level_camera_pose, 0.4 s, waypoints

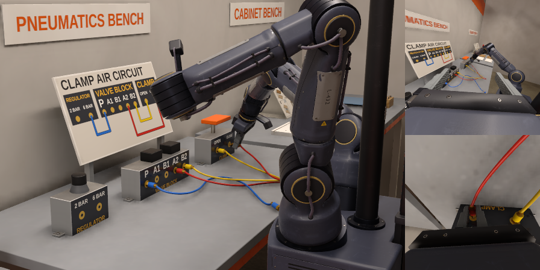R 133 537 2127, -26 90 35, -48 20 -86, 15. L -16 185 1252, 16 7 98, 99 -5 -16, 110. Base. Camera 587, 0 23 97, 100 0 0
R533634782474590535452520414015 L496546563516507598599495484110 B500500500

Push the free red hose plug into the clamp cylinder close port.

R529634784473590536452520414000
